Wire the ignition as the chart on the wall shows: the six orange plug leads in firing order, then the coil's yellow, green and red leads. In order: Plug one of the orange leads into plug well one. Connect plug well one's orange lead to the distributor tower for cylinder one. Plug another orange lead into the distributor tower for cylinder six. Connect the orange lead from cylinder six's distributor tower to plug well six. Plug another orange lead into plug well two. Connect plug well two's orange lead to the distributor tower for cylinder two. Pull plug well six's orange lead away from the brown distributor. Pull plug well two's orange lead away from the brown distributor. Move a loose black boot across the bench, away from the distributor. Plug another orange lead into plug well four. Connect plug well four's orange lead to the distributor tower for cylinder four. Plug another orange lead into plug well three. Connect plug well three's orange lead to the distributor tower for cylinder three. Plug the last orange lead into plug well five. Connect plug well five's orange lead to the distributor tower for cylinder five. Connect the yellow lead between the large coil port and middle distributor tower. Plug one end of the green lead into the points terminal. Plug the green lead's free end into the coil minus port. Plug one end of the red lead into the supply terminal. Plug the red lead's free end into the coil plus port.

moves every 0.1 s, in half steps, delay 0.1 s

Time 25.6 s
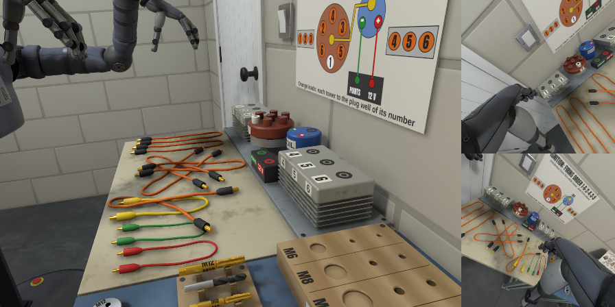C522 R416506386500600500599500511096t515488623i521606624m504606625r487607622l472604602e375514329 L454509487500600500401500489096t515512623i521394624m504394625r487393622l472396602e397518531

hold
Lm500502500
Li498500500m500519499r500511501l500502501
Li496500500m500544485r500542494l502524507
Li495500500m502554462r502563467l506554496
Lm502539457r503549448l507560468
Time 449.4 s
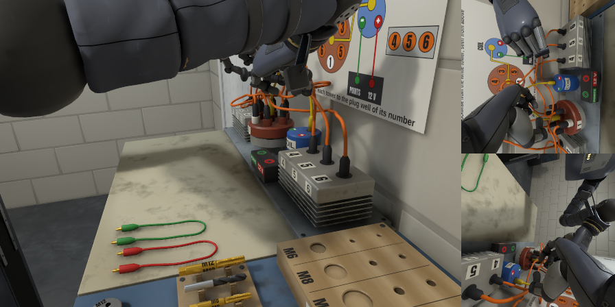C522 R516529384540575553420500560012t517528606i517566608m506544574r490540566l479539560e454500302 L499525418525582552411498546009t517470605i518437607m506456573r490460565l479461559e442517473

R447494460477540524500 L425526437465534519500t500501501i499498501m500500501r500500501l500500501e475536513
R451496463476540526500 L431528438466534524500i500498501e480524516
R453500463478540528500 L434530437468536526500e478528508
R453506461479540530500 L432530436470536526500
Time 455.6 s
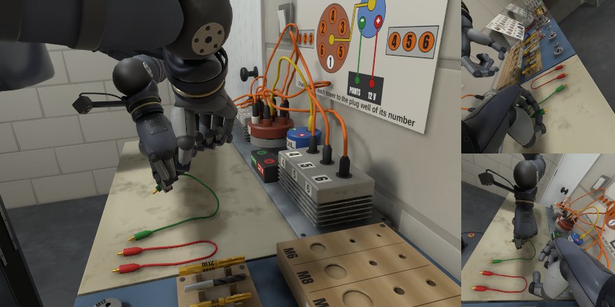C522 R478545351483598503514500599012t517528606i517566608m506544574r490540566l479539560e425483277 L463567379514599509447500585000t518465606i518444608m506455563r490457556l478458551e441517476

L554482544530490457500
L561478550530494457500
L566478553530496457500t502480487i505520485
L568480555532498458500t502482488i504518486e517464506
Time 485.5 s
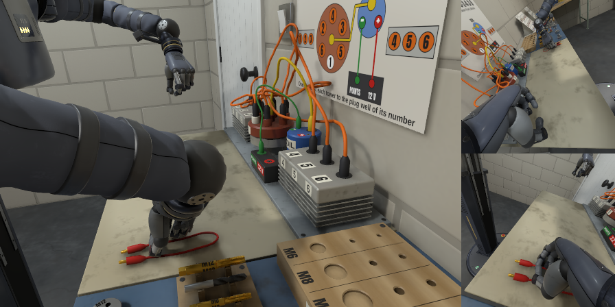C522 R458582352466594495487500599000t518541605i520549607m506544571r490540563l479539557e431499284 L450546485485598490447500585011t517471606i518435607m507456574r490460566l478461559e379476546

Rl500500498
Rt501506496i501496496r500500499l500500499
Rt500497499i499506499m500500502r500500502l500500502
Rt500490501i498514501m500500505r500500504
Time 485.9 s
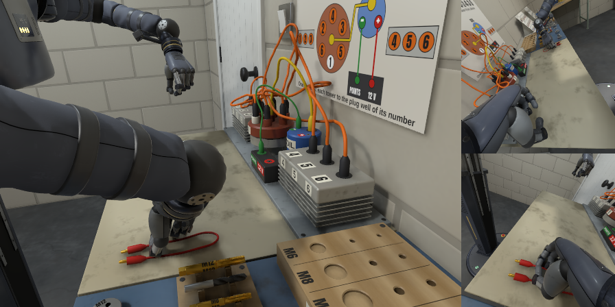C522 R458582352466594495487500599000t517540606i520550607m506544569r490540561l479539555e431499284 L449546485485598490447500585011t517471606i518435607m507456574r490460566l478461559e379476546

Rt500488503i498515502m500500505r500500504
Rt501490502i499510501m500500502r500501503l500500502
Rt500493500m500500501r500500502
Ri500501500l500500502
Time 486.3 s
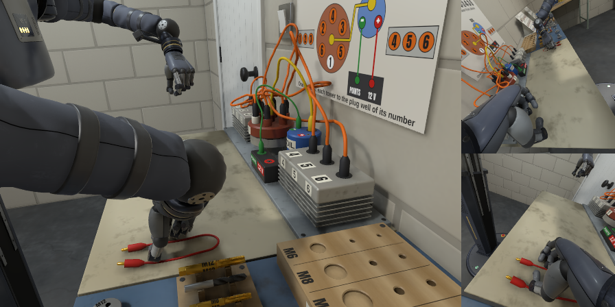C522 R458582352466594495487500599012t518528607i518566608m507543573r490540565l479539558e431499284 L449546485485598490447500585011t517471606i518435607m507456574r490460566l478461559e379476546

Ri500499500 L500500500
R500492500i500499500
R498480500
R490474500501500506500t500505499i501496498m500500499r500500499l500500499
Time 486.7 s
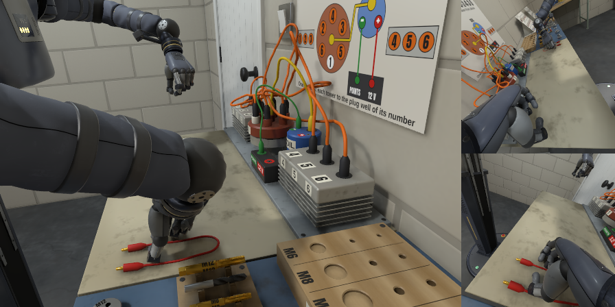C522 R458580352466594495487500599013t518526606i518565608m507543574r491540566l479539559e431498283 L450546485485598490447500585011t517471606i518435607m507456574r490460566l478461559e379476546

R482476500501498515500t500502500i499500500m500500501r499500500l500500501
R471478500501496523500t500502499i500498499m499500500l501500500
R467480501502496527500t500500501i500502501m500500501l500500501
R478488499500498518500
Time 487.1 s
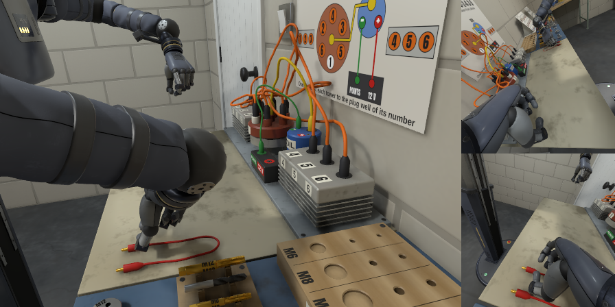C522 R452575352452588495485497599010t518529606i518563607m506543574r490540566l479539559e431498284 L449546485485598490447500585011t517471606i518435607m507456574r490460566l478461559e379476546

R490496500500498508500
hold
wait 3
R500502500
hold
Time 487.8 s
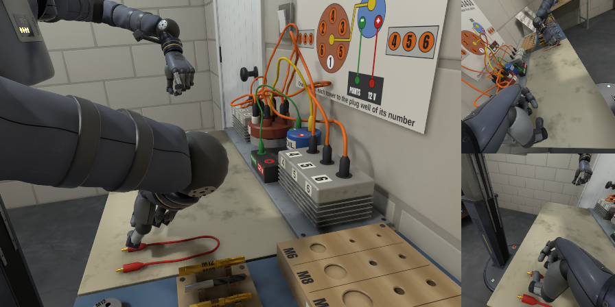C522 R451575352449586495484496599010t518529607i518565608m507543574r490540566l478539560e431499284 L449546485485598490447500585011t517471606i518435607m507456574r490460566l478461559e379476546

hold
hold
R501522496500494500500e512506509
R501540494500490502500
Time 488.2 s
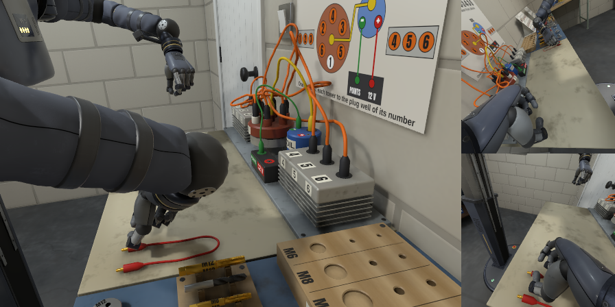C522 R451577351449586494483496598010t518529607i518565608m507543574r490540566l478539560e432499285 L449546485485598490447500585011t517471606i518435607m507456574r490460566l478461559e379476546

R501538496500492502500
R500528498
R498516498
R498508500t499500500
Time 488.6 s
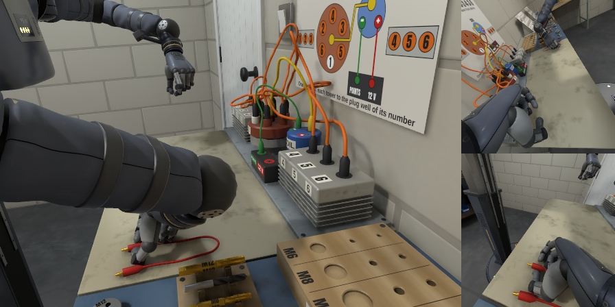C522 R451582351449586492479496598010t519529606i518565608m507543574r490540566l478539560e434502287 L449546485485598490447500585011t517471606i518435607m507456574r490460566l478461559e379476546

hold
Rt498499501
Rt497499501i499500500
Rt498504501i500495500
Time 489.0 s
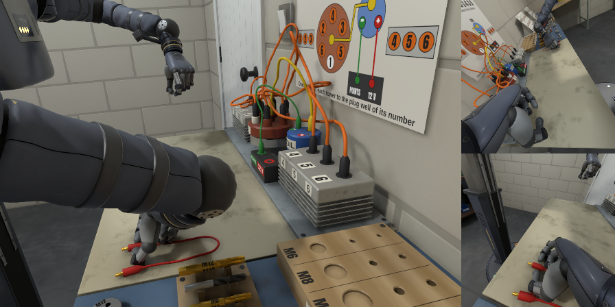C522 R451582351449586492479497598010t519529605i518565608m507543574r490540566l478539560e434502287 L449546485485598490447500585011t517471606i518435607m507456574r490460566l478461559e379476546

hold
Ri501495500
Ri500495500
Rt498502501
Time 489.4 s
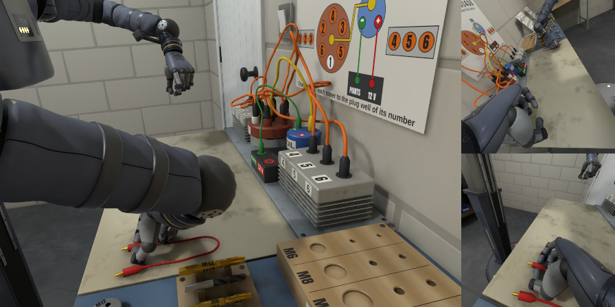C522 R451582351449586492479497598003t519533606i518559607m507543574r490540566l478539560e434502287 L449546485485598490447500585011t517471606i518435607m507456574r490460566l478461559e379476546

Rt498502501i500496501
R498506500500500500500t499503499i501496498m500500499l501500499
R498504500t500513494i503487493m500500497r500501498l501500498
R498500500t501521487i504481486r501500497l501500497
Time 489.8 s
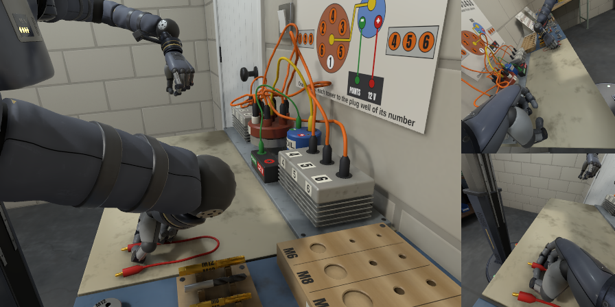C522 R451582351449586492479497598000t519534605i519556607m507543573r490540565l479539559e434502287 L449546485485598490447500585011t517471606i518435607m507456574r490460566l478461559e379476546

R500492502t502522487i505480486m500500497
R503482505501502496500t502522486m500500497r500500497l501500497
R507472508500504490500t502518490i504483489m500500497r500500497
R514466513502504480500t501514492i503486491m500500497r500500497l500500498
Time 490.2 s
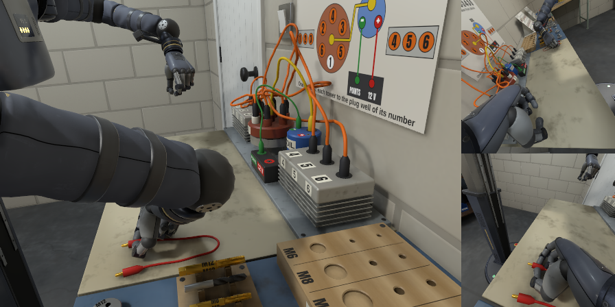C522 R452579352452588493480497598000t518535606i519556608m507543569r490540562l479539555e433500285 L450546485485598490447500585011t517471606i518435607m507456574r490460566l478461559e379476546

R522464521502504470500t500510495i502490494m500500497r500500497l500500498
R529464529504506460500m500500497l500501498
R529468535506508454500m500500497r500501497l500501498
R530472539506508452500
